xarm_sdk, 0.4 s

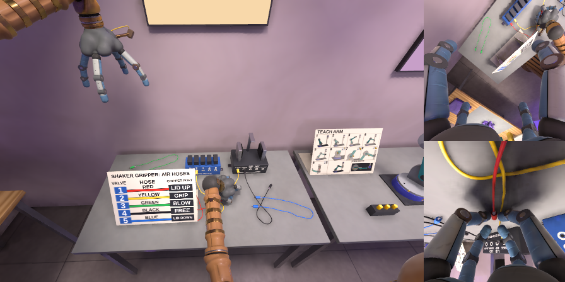R 668 -137 30, 37 -44 -82, 91 2 41, 28, tips 0 -24 179, 23 1 179, 0 24 179, -23 0 179. L 765 336 657, 0 0 -100, 0 -100 0, 195, tips 0 110 179, 110 0 179, 0 -110 179, -110 0 179. Base. Camera 120 1 964, 72 -3 -70, -4 -100 0
right.set_servo_cartesian([668.0, -137.4, 30.4, 153.6, 24.1, 79.7])
right.set_gripper_position(121)
right.move_thumb(0.0, -23.7, 179.0)
right.move_index(23.2, 0.6, 179.0)
right.move_middle(0.0, 23.6, 178.6)
right.move_ring(-23.2, 0.3, 178.7)
left.set_servo_cartesian([764.7, 336.5, 657.4, 180.0, 0.1, 0.0])
left.set_gripper_position(850)
left.move_thumb(0.0, 109.8, 178.8)
left.move_index(109.8, 0.0, 178.8)
left.move_middle(0.0, -109.8, 178.8)
left.move_ring(-109.8, 0.0, 178.8)
base.move(0.0, 0.0, 0.0)

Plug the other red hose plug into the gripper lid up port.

right.set_servo_cartesian([668.5, -137.4, 26.4, 153.6, 24.1, 79.7])
right.set_gripper_position(122)
right.move_thumb(0.0, -23.8, 179.0)
right.move_index(23.5, 0.4, 179.1)
right.move_middle(0.0, 24.2, 179.0)
right.move_ring(-23.5, 0.4, 178.8)
left.set_servo_cartesian([764.7, 336.3, 657.3, 180.0, 0.1, 0.0])
